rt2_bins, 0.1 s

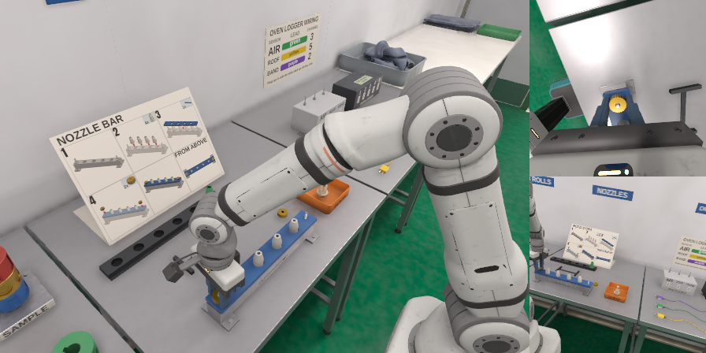R 500 197 74, 0 0 -100, 98 -21 0, 29. Base. Camera 205 504 716, 43 -66 -61, -82 -57 4

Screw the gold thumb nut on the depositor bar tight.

0 128 128 128 128 128 86 214 128 128 128
